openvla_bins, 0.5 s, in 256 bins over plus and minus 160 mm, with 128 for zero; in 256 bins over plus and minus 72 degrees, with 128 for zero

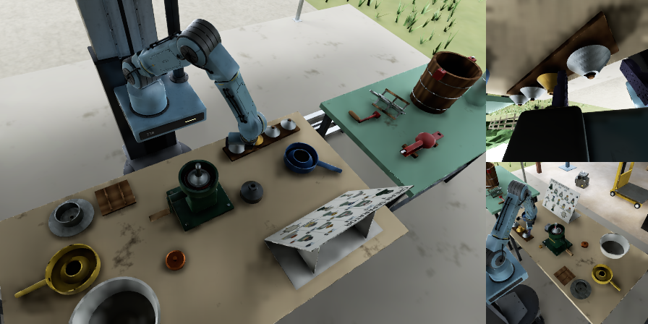R 13 -68 1181, -10 32 94, -99 -2 -10, 72. Base. Camera 973, 9 -59 -80

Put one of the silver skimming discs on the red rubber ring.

127 139 145 128 128 128 255 128 128 128
